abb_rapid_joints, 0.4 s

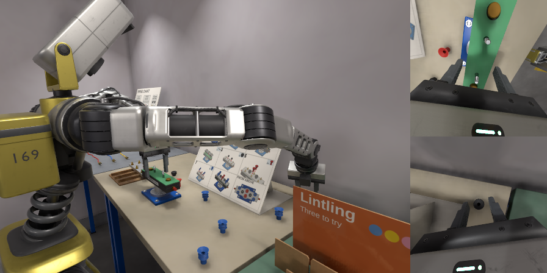R joints 88 43 -115 49 -63 39 -18, 650 -392 44, 49 13 -86, 26 -97 0, 44. L joints 102 30 -110 119 92 -73 -13, 348 83 96, 0 0 -100, -99 16 0, 70. Torso joints 408. Base. Camera -137 -681 405, 70 69 -20, 70 -71 -5
T_ROB_R: MoveAbsJ [87.7,43.5,-115.4,49.3,-63.5,39.5,-17.7], vmax, fine, tool0;
T_ROB_R: g_MoveTo 44.3;
T_ROB_L: MoveAbsJ [101.7,30.3,-110.0,119.2,92.2,-73.0,-12.5], vmax, fine, tool0;
T_ROB_L: g_MoveTo 69.9;
Set_torso [407.6];
Set_base [0.0,0.0,0.0];

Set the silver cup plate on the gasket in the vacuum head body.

T_ROB_R: MoveAbsJ [87.8,43.5,-115.5,49.4,-63.5,39.5,-17.6], vmax, fine, tool0;
T_ROB_L: MoveAbsJ [103.1,31.9,-109.0,119.9,93.9,-74.3,-13.8], vmax, fine, tool0;
Set_base [-0.1,0.0,0.0];
